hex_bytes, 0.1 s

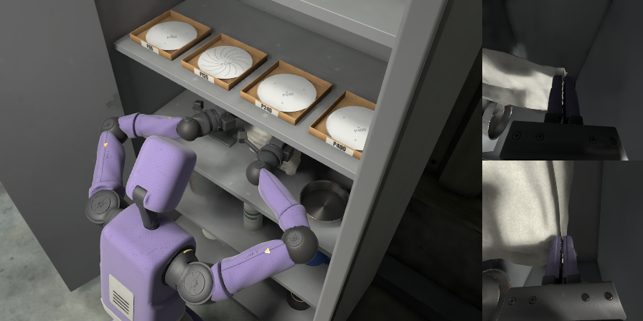R 128 885 879, 49 10 87, 6 -100 8, 2. L 4 885 979, 83 10 54, 7 -99 8, 2. Camera 1110, 0 75 66, 100 0 0

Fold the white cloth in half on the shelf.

800800800800800800FFF800800800800800800F37
